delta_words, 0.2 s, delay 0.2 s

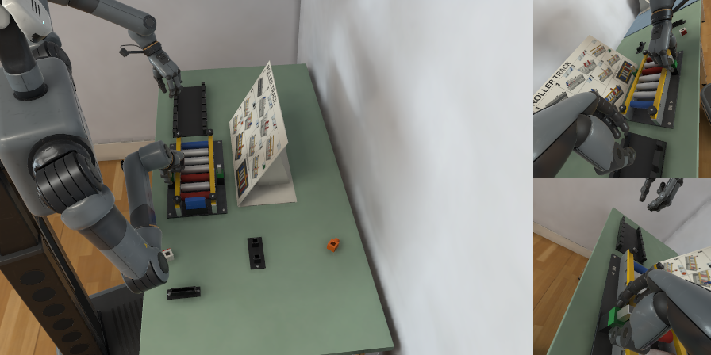R -298 1098 1049, -1 100 0, 19 0 98, 15, tips 16 24 123, 25 68 124, 6 44 67, -13 41 60. L -333 978 1344, 1 100 0, -80 1 60, 24, tips 17 -27 123, 25 -67 125, 6 -67 125, -13 -40 67. Base. Camera 1932, 1 72 69, 100 -1 0

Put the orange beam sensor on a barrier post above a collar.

R up 31 open 1t501500500i500501500m500499507r500499506 L right 0 open 1t500501500i500500500r500500500 B500500500
